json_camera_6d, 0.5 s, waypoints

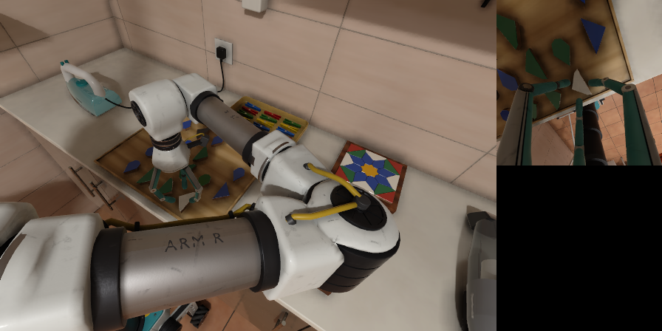R -179 80 644, -5 64 76, 2 77 -64, 43, tips 0 -28 200, 24 14 200, -24 14 200. Base. Camera 598, 5 -64 -76
{"arm": {"position": [-0.179, 0.080, 0.644], "rotation": [0.998, 0.017, 0.056, 0.023, 0.766, -0.643], "gripper": 0.043, "thumb": [0.000, -0.028, 0.200], "index": [0.024, 0.014, 0.200], "middle": [-0.024, 0.014, 0.200]}, "base": [0.000, 0.000, 0.000]}

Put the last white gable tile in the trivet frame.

{"arm": {"position": [-0.181, 0.090, 0.655], "rotation": [0.998, 0.019, 0.057, 0.022, 0.767, -0.641], "gripper": 0.043, "thumb": [0.000, -0.027, 0.200], "index": [0.024, 0.014, 0.199], "middle": [-0.024, 0.014, 0.200]}, "base": [0.000, 0.000, 0.000]}
